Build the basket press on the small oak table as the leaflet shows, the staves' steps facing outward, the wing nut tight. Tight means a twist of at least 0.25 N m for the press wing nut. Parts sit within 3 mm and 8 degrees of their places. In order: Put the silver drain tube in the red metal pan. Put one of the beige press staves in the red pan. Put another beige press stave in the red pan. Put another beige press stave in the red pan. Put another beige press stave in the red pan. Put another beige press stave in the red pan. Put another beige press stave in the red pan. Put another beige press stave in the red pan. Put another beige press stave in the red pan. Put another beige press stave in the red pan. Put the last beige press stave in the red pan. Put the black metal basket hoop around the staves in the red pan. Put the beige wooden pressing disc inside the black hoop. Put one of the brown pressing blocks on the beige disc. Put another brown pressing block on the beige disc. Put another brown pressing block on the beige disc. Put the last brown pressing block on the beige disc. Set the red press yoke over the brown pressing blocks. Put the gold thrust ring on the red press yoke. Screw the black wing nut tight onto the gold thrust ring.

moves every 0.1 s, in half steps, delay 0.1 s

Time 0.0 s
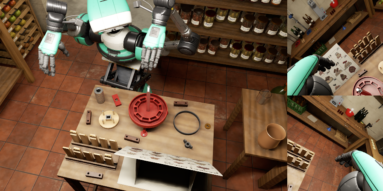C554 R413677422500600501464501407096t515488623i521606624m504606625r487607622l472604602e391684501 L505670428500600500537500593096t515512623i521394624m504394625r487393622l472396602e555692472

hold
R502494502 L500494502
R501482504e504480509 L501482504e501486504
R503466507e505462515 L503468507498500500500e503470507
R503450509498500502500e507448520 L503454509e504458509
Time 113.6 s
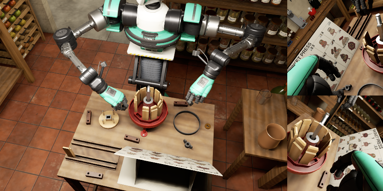C554 R468732405502600500593498462025t515527625i523567626m506567626r490540563l478540556e403695482 L556716407500600499570501572026t515473625i524433626m506433626r490460566l478461560e635686480

R406522434500568502500r500500502l501499503
R405522432500568502500
R405522432498566502500e498494502
R407522432498566502500l500501501e500490498
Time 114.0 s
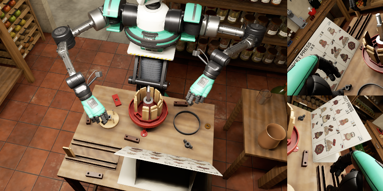C554 R449736391501600501564500423025t515526625i523567626m507567626r490540566l479538559e400695485 L556717407500600499570501572026t515473625i524433626m506433626r490460566l478461560e635686480

R407522432500566502500
R407524432500566502500
R405524430500566502500
R403528431500566502500
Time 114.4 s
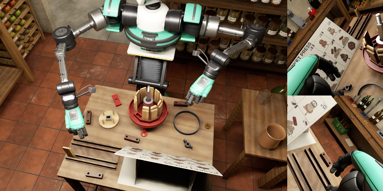C554 R429741377501600500522500403025t515526625i523567626m507567626r490540566l478539560e402694483 L556717407500600499570501572026t515473625i524433626m506433626r490460566l478461560e635687480

R407530432500562502500
R430528449500548502500
R461524470500532502500
R484514487
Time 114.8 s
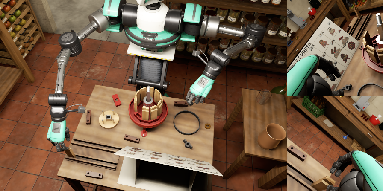C554 R412747365501600501483501401025t515526625i523567626m507567626r490540566l478539560e411695474 L556717406500600499570501572026t515473625i524433626m506433626r490460566l478461560e635687480

R497504495498506502500
hold
R500500500500500502500
R500500500
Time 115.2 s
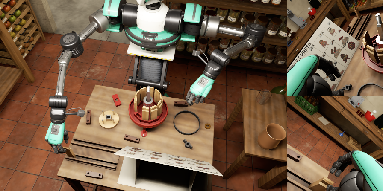C554 R411748364500600500479500402025t515526625i523567626m507567626r490540566l478539560e412695472 L556717407500600499570501572026t515473625i524433626m506433626r490460566l478461560e635687480

hold
R500502500t500504500i500497500m500496500
R500514502t500506500i500494500m500494500
R500528502m500494500
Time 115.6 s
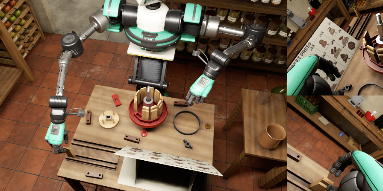C554 R411749364499600500479500402022t515528625i523565626m507565626r490540566l478539560e413695472 L556717407499600499570501572026t515473625i524433626m506433626r490460566l478461560e635687480

R500532500500500498500t500505500i500494500m500494500
R500530500t500505500i500494500m500494500e505506495
R500518500t500505500i500494500m500494500
Rt500505500i500494500m500494500
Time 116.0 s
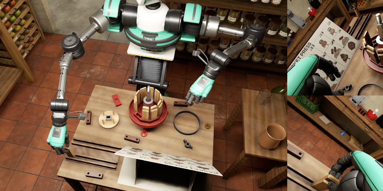C554 R411755364500600501479501402008t515534625i524558626m507557626r490540566l478539560e413698472 L556717407500600499570501572026t515473625i524433626m506433626r490460566l478461560e635687480

Rt500502499i500494499m500498499
Rt501505498i500497499m499497498
Rt501512496i499496498m499495497r500501498l501500498
Rt502518494i498495497m499493496r500500497
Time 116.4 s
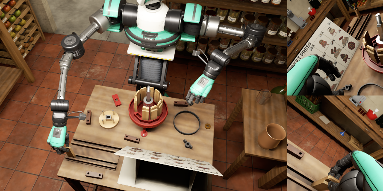C554 R411755364500600501479501402005t515535625i524554626m506555626r490540566l478539560e413698472 L556717407500600499570501572026t515473625i524433626m506433626r490460566l478461560e635687480

Ri498494497l501500497
Ri498493497m499492496r500500497
Rr500500497l500500498
Rt502515495r500500497l500500498
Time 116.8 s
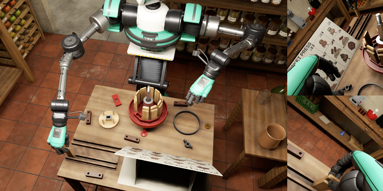C554 R411755364500600501479501402003t515537624i523555625m506555625r490540562l479539556e413698472 L556717407500600499570501572026t515473625i524433626m506433626r490460566l478461560e635687480

R500496500i499492497r500500497l500500498
R500486500502500502500
R502470500r500501497l500501498
R502456500
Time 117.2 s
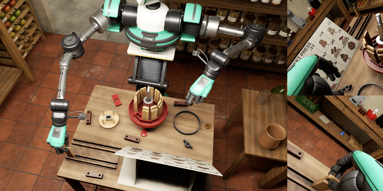C554 R411753364499600501479501402003t515537624i524555625m506555625r490540559l479540554e413697472 L556717407500600499570501572026t515473625i524433626m506433626r490460566l478461560e635687480

R504446503500496500500
R520442514500478500500r499501499l500501498
R542446526500460500500
R563450536500448498500
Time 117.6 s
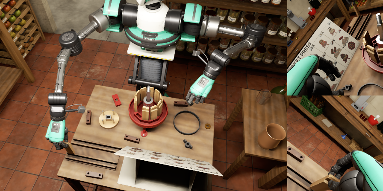C554 R414743365499600501489501401003t515537624i524555625m506555625r490541557l478541552e411693473 L556717406499600499570501572026t515473625i524433626m506433626r490460566l478461560e635687480

R576452542502440498500t501515495m500493497r500501499l500501499
R579456545502436498500e482492519
R577458545500436498500e488492510
R576460542500436498500e495494505
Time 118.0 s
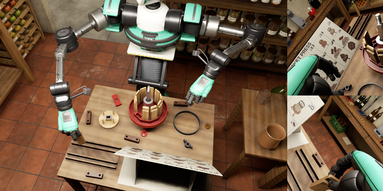C554 R429733374499600501531502405003t515537624i524555625m506555626r490542556l478542551e406692478 L556716407499600499570501572026t515473625i524433626m506433626r490460566l478461560e635687480

R574464542502436498500e502494498
R574464542502436498500e510498490
R574464542500436498500e512498488
R574466542500436498500
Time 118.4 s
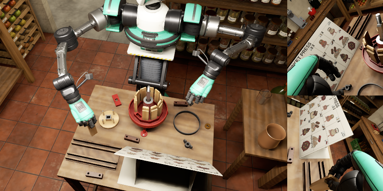C554 R444725382499600501569501428003t515537624i524555625m506555626r490542556l478542551e406691478 L556716407500600499570501572026t515473625i524433626m506433626r490460566l478461560e635687480

R574466542502436498500
R576466542502436498500
R576466542502436498500
R574466540502436498500
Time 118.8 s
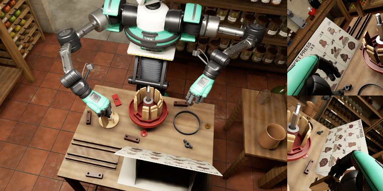C554 R459719391499600501594501466003t515537624i524555625m506555626r490542556l478542551e410690474 L556717407500600499570501572026t515473625i524433626m506433626r490460566l478461560e635687480

R574466540502436500500
R574466542500436500500e549480466
R574468542502438498500e552480469
R576466542502438498500e558480470
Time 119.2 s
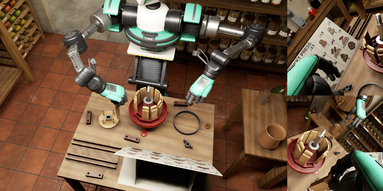C554 R474711400499600501599501511003t514537624i524555625m506555626r490542556l478542551e419687467 L556717407500600499570501572026t515473625i524433626m506433626r490460566l478461560e635687480

R577466545502438500500e562482473
R577466545500440500500e561478477
R571472543500444500500e559468478
R551484534502456500500e543466489
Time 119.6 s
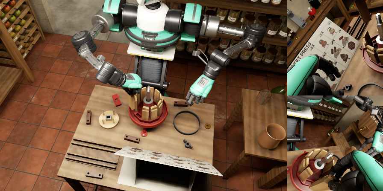C554 R490705409500600501585500552003t514537624i524555625m506555626r490542556l478542551e431683462 L556717407500600499570501572026t515473625i524433626m506433626r490460566l478461560e635686480

R529494520502472500500e527470495
R511500508500486500500
hold
R498498500
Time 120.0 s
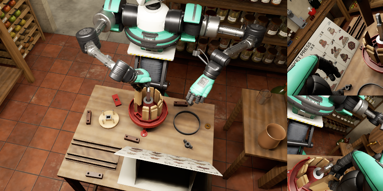C554 R495703413499600501574500567003t514537624i524555625m506555626r490542556l478542551e438677460 L556717407499600499570501572026t515473625i524433626m506433626r490460566l478461560e635687480

hold
R500502500500502498500
R500514502501504496500
R498530502501504494500
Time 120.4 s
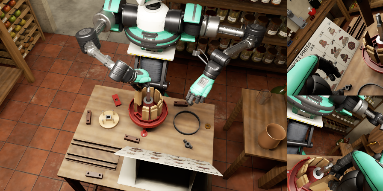C554 R495704413500600501575499567003t514537624i524555625m506555626r490542556l478542551e438677460 L556717407499600499570501572026t515473625i524433626m506433626r490460566l478461560e635687480

R496556501
R498580500
R500594500e486544501
R502592500e487540504
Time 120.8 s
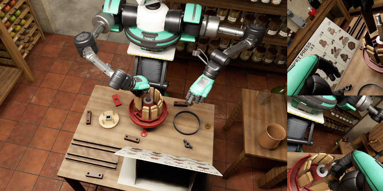C554 R495717413502600501576497565003t514537624i524555625m506555626r490542556l478542551e434684460 L556717407500600499570501572026t515473625i524433626m506433626r490460566l478461560e635687480

R502572502e489530504
R500550502
R500524502
R500508500
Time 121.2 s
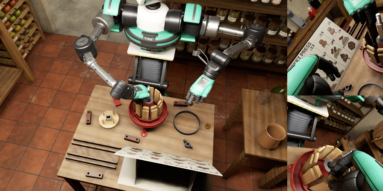C554 R495731413502600502576497566003t514537624i524555625m506555626r490542556l478542551e432691461 L556717407500600499570501572026t515473625i524433626m506433626r490460566l478461560e635687480

hold
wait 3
R500500500
R500504500
R498510502
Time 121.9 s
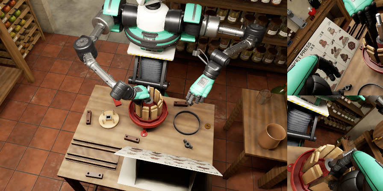C554 R495731413502600501575497566003t514537624i524555625m506555626r490542556l478542551e432692461 L556717407500600499570501572026t515473625i524433626m506433626r490460566l478461560e635687480

R498512502
R500510500
R500510500i498491497r500501500
R500510500
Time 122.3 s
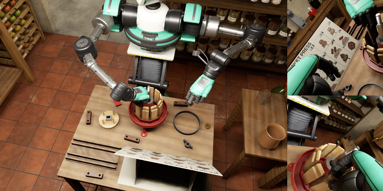C554 R495734413502600501575497566003t514537624i524555625m506555626r490542556l478542551e431693461 L556717407500600499570501572026t515473625i524433626m506433626r490460566l478461560e635687480

R500510500
R500508500
R500510500
R500510500
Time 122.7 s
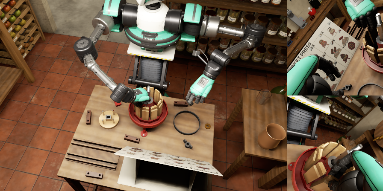C554 R495736413502600501575497566003t514537624i524554625m506555626r490543556l478542551e431694461 L556717407500600499570501572026t515473625i524433626m506433626r490460566l478461560e635687480

R500510500
R500510502
R500510502
R500508500
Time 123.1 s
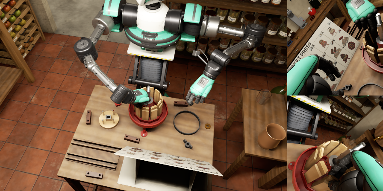C554 R495738413502600501575497566003t514537624i524554625m506555626r490543556l478542551e431695461 L556717407499600499570501572026t515473625i524433626m506433626r490460566l478461560e635687480

R500498500
hold
hold
Rt503516495
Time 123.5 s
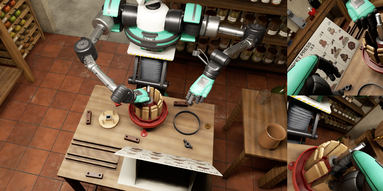C554 R495738413502600501575497566003t514537624i524554625m506555626r490543556l478542551e431695461 L556717407500600499570501572026t515473625i524433626m506433626r490460566l478461560e635687480

hold
hold
Rt501509497i499495498m500496498 L494516499503504496500t500498499i500502499m500501499
R500498500t500501500i500499500m500499500 L488540498507510493500t501493499i499504499m500504499r500500499l500500499
Rt500499500i500501500m500501500 L478572496512516488500t500497500i500503500m500503500r499500500
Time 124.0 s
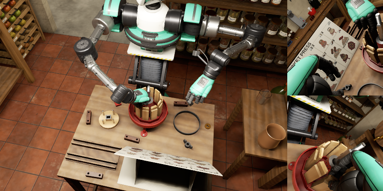C554 R495738413502600501575498566003t514536625i524554625m506555626r490543556l478542551e431695461 L556718407500600500570500571025t515473625i524434625m506433625r490460566l478461560e634687480

R498496500t500499500i500502500m500502500 L472594495515522482500t500497500i500501500m500501500
R498484500t500498500i500502500m500502500 L468612496516524479500t500492498i500504499m500504499r500500498l501499498
R494468501t500498500i500503500m500503500 L466618496514526478500t500501500i500500501m500501500r500500501l501500500
R470460507500508500500t500493500i500508500m500508500r500499502l500499501 L466620496514526478500i500499500r500500501e452518430
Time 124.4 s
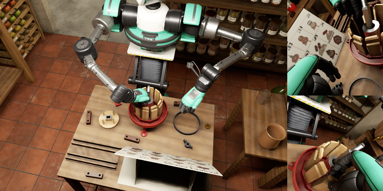C554 R495736413502600501575498566008t514534625i524556626m506557626r490543556l478542551e431694461 L551736406512599509579484560016t515468624i524437625m506436625r490460565l478461559e629688469

R440462516500516500500t501493500i500510500m500509500r500500504l501497503 L468618498512524478500e447520433
R410468526500524500500r500499504l501497504 L470612499510522479500i500499500l500500501e448524442
R392472535500528500500r500498506l501498506 L471604503507518483500
R387480540502530502500r500498505 L479582502504512489500
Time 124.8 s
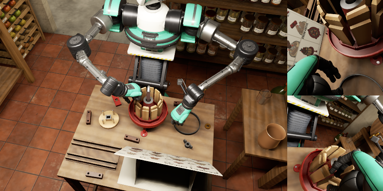C554 R484729416502600501582498558023t515527625i524566626m506566626r490542559l478539553e420692467 L545761405530594515584466543018t515470624i524436625m506437625r490460566l479461559e619693456

R387480540502530502500r500500503e412492580 L489552502501506494500
R389482541502530502500m500500499r500500502l500500502e422490583 L498526502
R387480540502530500500r500500502e432492585
R387480540502528500500e445496581 L500498500500500500500
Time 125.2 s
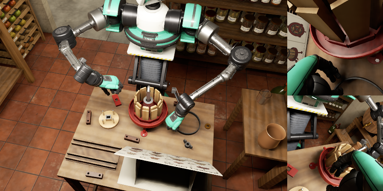C554 R460725423501600500592499538025t515526625i524567626m506567626r490541564l479539558e401691483 L542774406536592516584460537019t515470624i524436626m506437625r490460566l479461560e614697451

R387480538502526500500l500500501e452490583
R392482537502522502500e464494573
R400484535502518502500e472494564
R426488525502512502500
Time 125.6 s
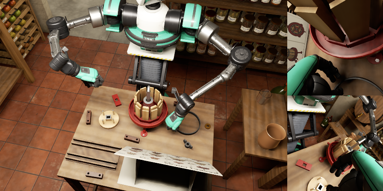C554 R436721431501600500598499520025t515526625i524567626m506567625r490541566l478539559e391690500 L542773406536592516584460537019t515470624i524436626m506437625r490460566l479461560e613697451

R450492515502508500500
R476494508
hold
R500500500
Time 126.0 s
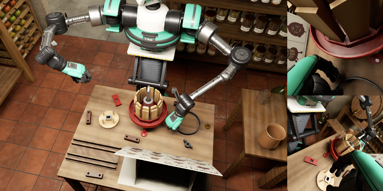C554 R425719435501600501599499514025t515526625i524567626m506567625r490541566l478539559e388689507 L542773406536592516584460537019t515470624i524436626m506437625r490460566l479461560e614698451

hold
L500502500
L500514500
L500528502
L500534502
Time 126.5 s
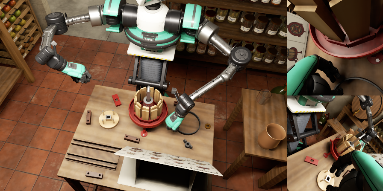C554 R425719435501600501599499514025t515526625i524567626m506567625r490541566l478539559e388689507 L542774406536592516584460537019t515470624i524436626m506437625r490460566l479461560e613698451

L498530500498500500500e491504494
L498518500
hold
L502502502
